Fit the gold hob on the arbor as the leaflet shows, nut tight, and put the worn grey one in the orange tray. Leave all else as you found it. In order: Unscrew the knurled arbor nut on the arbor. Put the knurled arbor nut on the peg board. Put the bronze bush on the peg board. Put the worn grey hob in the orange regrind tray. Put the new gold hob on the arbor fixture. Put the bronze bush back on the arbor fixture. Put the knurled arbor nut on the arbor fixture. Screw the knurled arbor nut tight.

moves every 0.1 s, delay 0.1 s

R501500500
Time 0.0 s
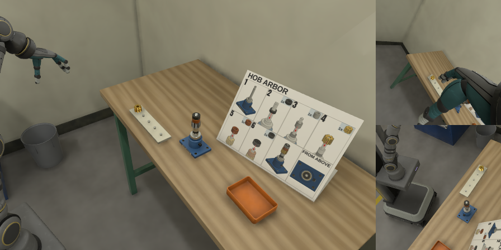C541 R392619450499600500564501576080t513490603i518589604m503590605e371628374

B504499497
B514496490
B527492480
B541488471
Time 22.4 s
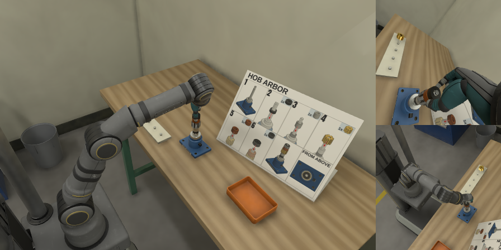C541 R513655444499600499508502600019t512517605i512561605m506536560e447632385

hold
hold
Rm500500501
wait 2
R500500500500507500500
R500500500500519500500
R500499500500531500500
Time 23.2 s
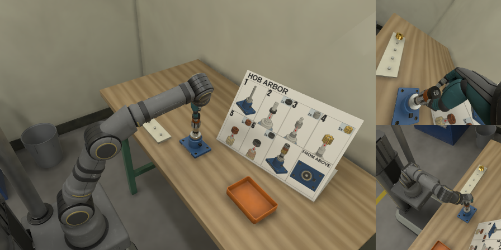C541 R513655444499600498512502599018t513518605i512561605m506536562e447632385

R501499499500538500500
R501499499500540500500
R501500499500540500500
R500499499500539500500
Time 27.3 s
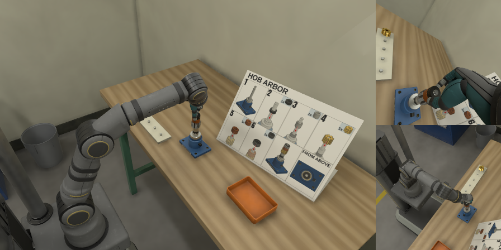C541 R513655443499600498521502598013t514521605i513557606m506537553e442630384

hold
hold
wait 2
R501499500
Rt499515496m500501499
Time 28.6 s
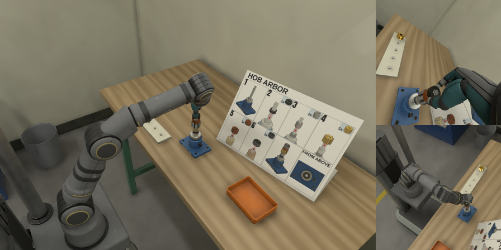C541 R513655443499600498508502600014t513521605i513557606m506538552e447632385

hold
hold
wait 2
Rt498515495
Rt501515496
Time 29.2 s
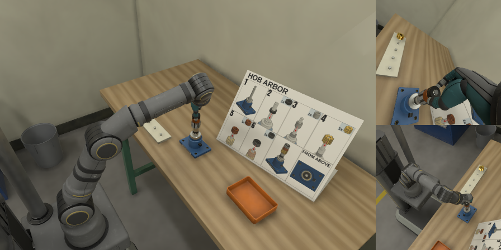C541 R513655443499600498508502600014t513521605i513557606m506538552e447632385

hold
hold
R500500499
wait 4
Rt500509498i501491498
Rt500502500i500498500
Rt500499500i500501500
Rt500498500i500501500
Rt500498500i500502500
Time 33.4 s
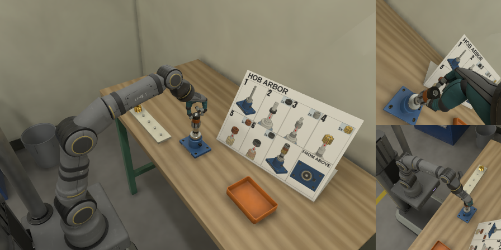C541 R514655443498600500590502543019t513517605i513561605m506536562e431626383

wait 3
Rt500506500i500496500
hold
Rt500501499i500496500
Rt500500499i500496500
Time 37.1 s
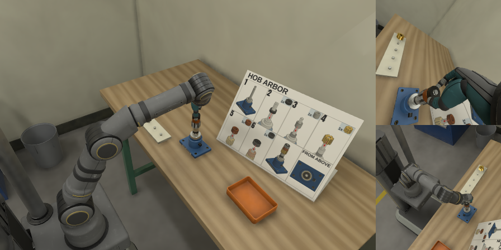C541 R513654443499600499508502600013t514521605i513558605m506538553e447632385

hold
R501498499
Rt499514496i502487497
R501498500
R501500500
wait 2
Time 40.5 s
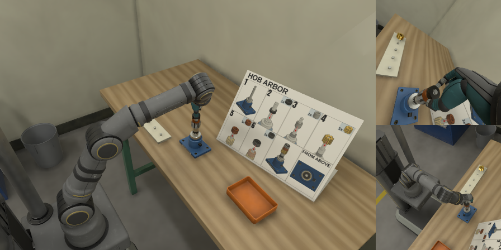C541 R514654443499600499508502600019t513517605i513561605m506537559e448632385

R500500500500506500500
R500500500500518500500m500500501
R500500500500530500500
R499499500500537500500
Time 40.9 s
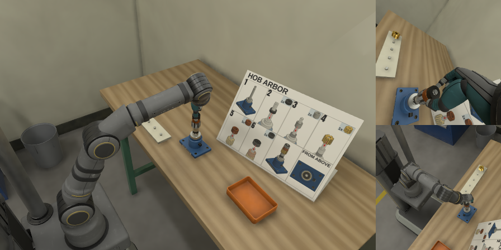C541 R514655443499600499519502598019t513517605i513562605m505537562e446631385

R499499500500539500500
R500499500500540500500
R500499500500540500500
R500500500500540500500
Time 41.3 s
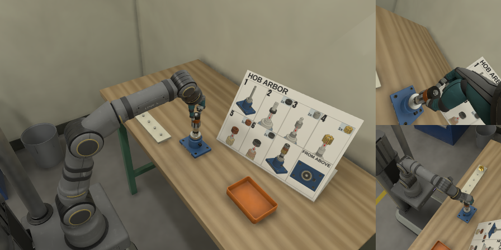C541 R514655443498600499560502580019t513517605i513562605m505537562e436627383

R500499500500540500500
R501499500500534499500
R501499501500522499500
hold
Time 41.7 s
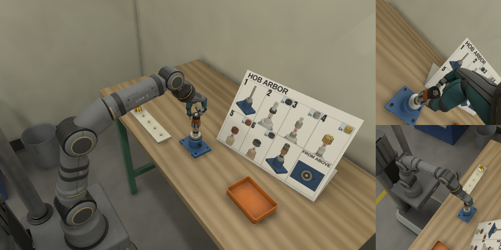C541 R514654443498600500588502547019t513517605i513562605m505537562e431626383

hold
R501500500
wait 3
Rt500506500i500495500
hold
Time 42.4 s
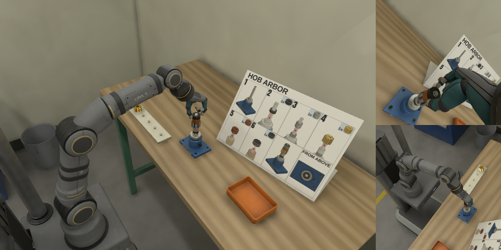C541 R514654443498600500590501543019t513517605i513562605m505537562e431626383

Rt500501500i500495500
Ri500495500
Rt500507498i500495499
Rt500513497i501491497m500500498
Rt501517496i502487496m500500497
hold
Rm500500497
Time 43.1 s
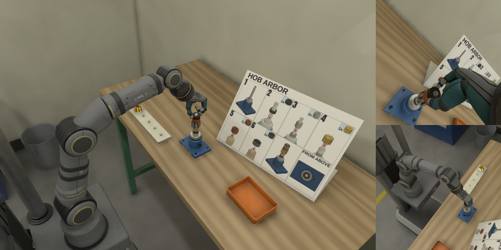C541 R514654443498600500590502543014t513520605i513556605m505537560e431626383

hold
Rm500500497
hold
hold
Rm500500498
hold
hold
Rm500500498
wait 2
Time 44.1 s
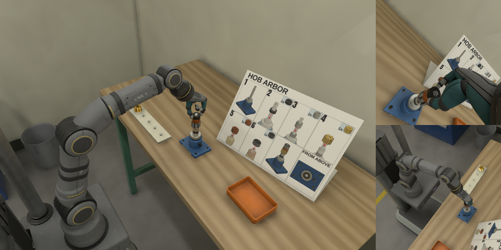C541 R514654443498600500590502543014t513520605i513557605m505537554e431626383

R501500500500494500500
R501500499500482500500
R501500499500470500500
R501500499500463500500
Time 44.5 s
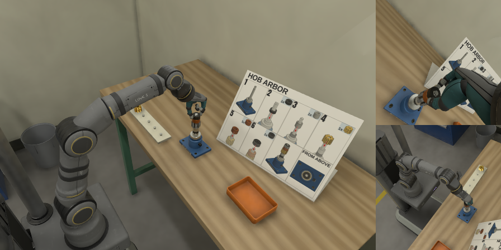C541 R514654443498600500585502552014t513520605i513557605m505537553e431626383

R501500500500460500500
R501500500500460500500
R501500499500460500500
R501500499500460501500
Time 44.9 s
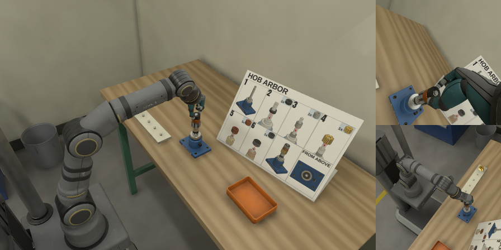C541 R513654444499600499554502584013t514520605i513557605m505537553e435627383

R501500500500459501500
R501500500501465501500
R501500499501477500500
hold
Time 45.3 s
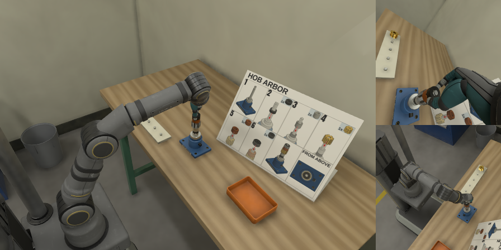C541 R513654444499600498513502599013t514521605i513557605m505537553e445631385

Rt498515496m500501499
hold
hold
hold
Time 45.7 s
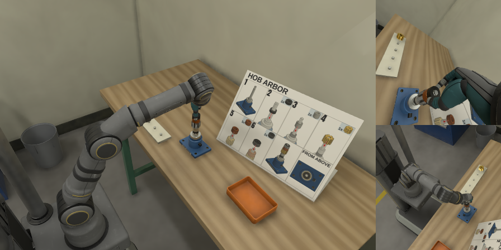C541 R513654444500600499508501600014t514521605i513557605m505538552e447632385

R501499500
hold
hold
R500498500
hold
hold
R501500500
hold
Rt498514496
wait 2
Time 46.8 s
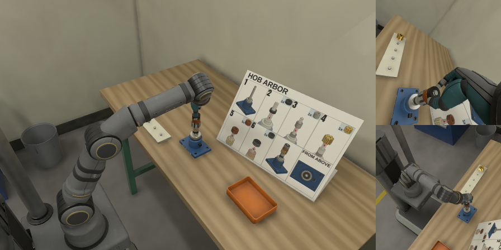C541 R513654444499600499508501600014t514521605i513557605m505538552e447632385

hold
hold
hold
hold
R500500500t501515496
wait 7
Rt500510498i501492498
Rt500502500i500498500
Rt500499500i500501500
Rt500499500i500501500
Rt500498500i500502500
Rt500498500i500502500
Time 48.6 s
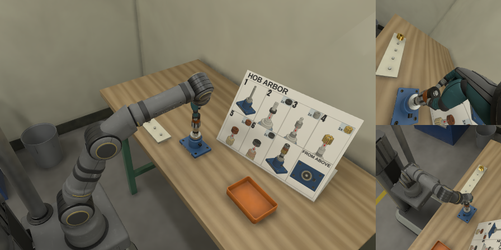C541 R513654444499600499508501600018t513518605i512559605m505538552e447632385

Ri500502500
Rm500500501
Rm500499505
Rm500499507
Rt499500500m500499506
Rm500500505
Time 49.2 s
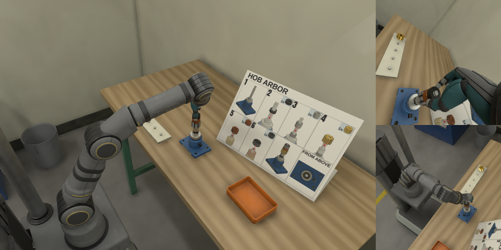C541 R513654444499600499508501600019t513517605i512561605m505537558e447632385

Rm500500502
Rm500500502
Rm500500502
hold
R501500500500504500500
R501500500500516500500
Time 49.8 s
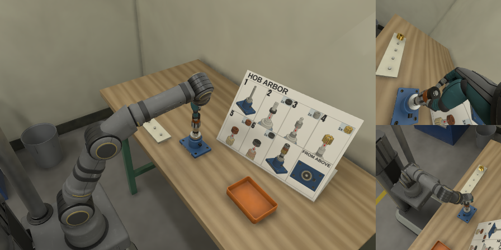C541 R513654444499600499508501600019t513517605i512561605m505536562e447632385

R501500500500528500500
R500499499500536500500
R500499499500539500500
R500499499500539500500
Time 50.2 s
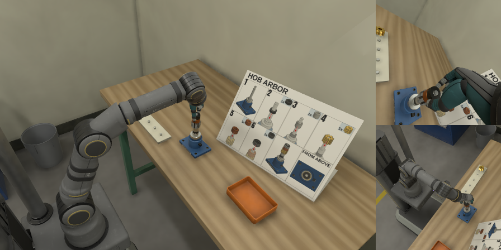C541 R513655444499600499538502593019t513517605i512561605m505536562e441629384

R501499500500540500500
R501499500500540500500
R501499500500540499500
R501499500500536499500
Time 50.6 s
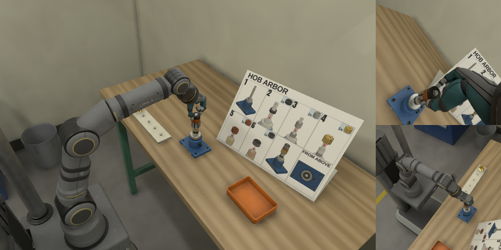C541 R514654443498600499575502566019t513517605i512561605m505536562e433626382

R501500500500524499500
R501500500500512500500
hold
hold
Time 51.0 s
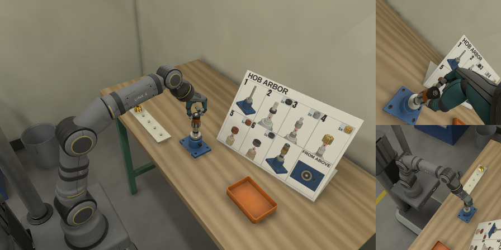C541 R514654443499600500590501543019t513517605i512561605m505536562e431626383

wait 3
Rt500505500i500495500
Rt500506500i500494500
Rt500507500i500494500
Rt500503499i500498499
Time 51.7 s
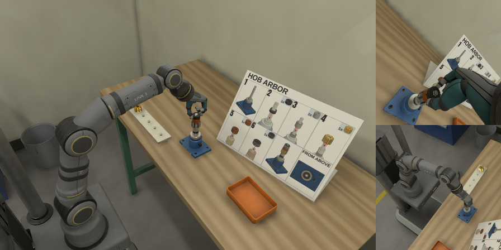C541 R514654443498600500590502543015t513519605i512558606m505536562e431626383

Rt500508498i501493498m500500499
Rt501513497i502488497m500500497
Rt501516496i502486496
Rm500500497
Ri502486496m500500497
hold
Rm500500497
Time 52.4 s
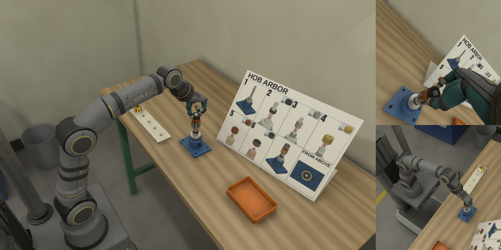C541 R514654443498600500590502543013t513520605i513557605m505536558e431626383

hold
hold
Rm500500498
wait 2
R501499500500496500500m500501498
R501499500500485500500
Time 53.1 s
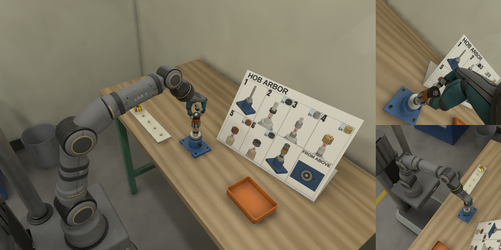C541 R514654443498600500590502543013t513520605i513557605m506537554e431626383

R501500500500472500500
R501500500500464500500
R500500500500461500500
R500499500500460500500
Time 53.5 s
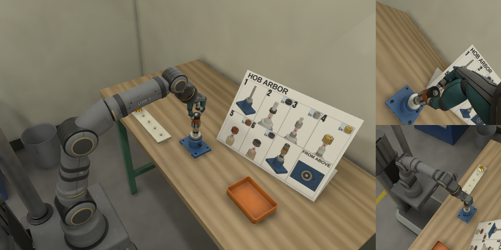C541 R514654443499600499573502568014t513520605i512557605m506537553e432626382

R500499500501460500500
R501499500501460500500
R501499500501460500500
R501499500500463500500
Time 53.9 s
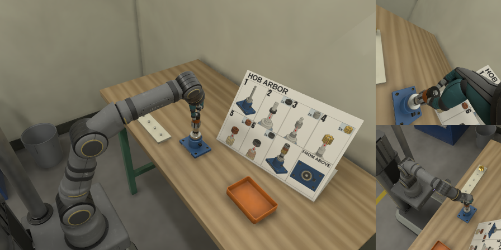C541 R514654444499600499535501594014t513520605i512557605m506537553e438628383

R501500500500475500500
hold
hold
hold
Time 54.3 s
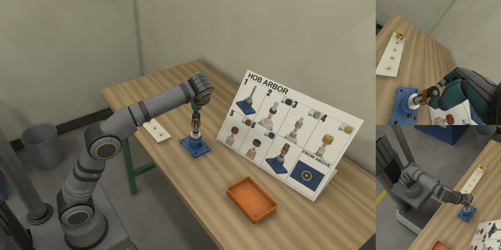C541 R514654444500600499508501600014t514520605i513556605m506537553e447632385

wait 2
R500499500
hold
R500498500
hold
R501498499
Rt498515496
R500500500
R500500500
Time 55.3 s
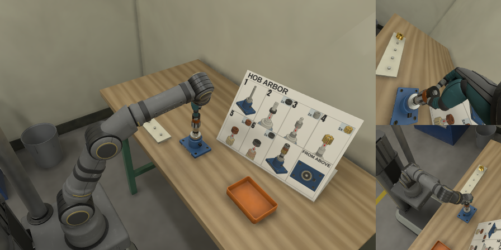C541 R514654444500600499508501600014t514520605i513557605m506537553e447632385

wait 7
R501499499t501515496
hold
hold
hold
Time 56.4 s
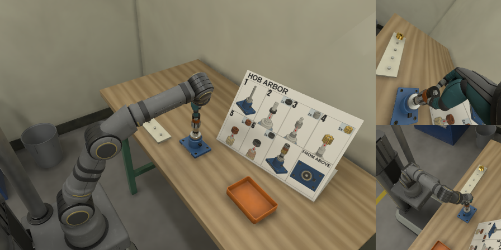C541 R513654444500600499508501600015t513520605i512558605m506537553e447632385

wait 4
Rt500508498i501492498
Rt500501500i500499500
Rt500499500i500501500
Rt500498500i500501500
Rt500498500i500502500
R500500500t500497500i500502500
Ri500502500
Rm500499502
Rt500500499m500500505
Rm500500505
Rm500500505
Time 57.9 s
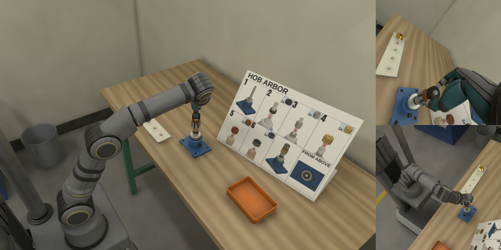C541 R513654444500600499508501600020t513516605i512561606m506537555e447632385

Rm500500505
hold
Rm500500503
Rt499501501
